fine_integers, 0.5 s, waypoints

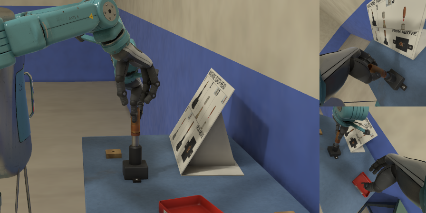R 423 -288 295, 1 0 -100, 89 46 0, 40, tips 15 19 124, 24 74 125, 6 74 125. L 450 -2 183, -1 0 -100, -26 -97 0, 19, tips 17 -29 124, 24 -64 125, 6 -62 124. Base. Camera 303 -1497 545, 14 97 -22, 99 -14 2
42250,-28765,29538,16215,26827,13,4036,1517,1885,12409,2356,7411,12545,640,7429,12538,45002,-159,18288,-31119,4153,96,1880,1698,-2916,12404,2394,-6369,12503,626,-6224,12443,0,0,0

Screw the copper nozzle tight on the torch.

42257,-28673,29553,16214,26821,-7,4027,1534,1893,12411,2366,7429,12520,642,7436,12534,45101,-171,18288,-24686,19553,-4,367,1787,-5304,11495,2160,-5195,12091,529,-5246,12054,7,-4,0
